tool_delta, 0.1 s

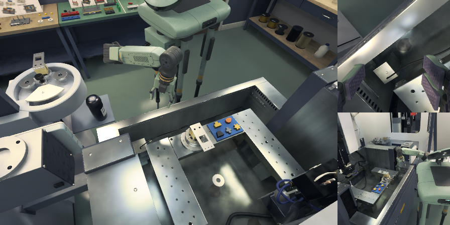R -20 638 544, -16 99 1, 95 16 -28, 78. Base. Camera 814, 2 80 59, 100 -3 0

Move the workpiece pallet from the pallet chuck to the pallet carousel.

R481548494495501481500 B500500500
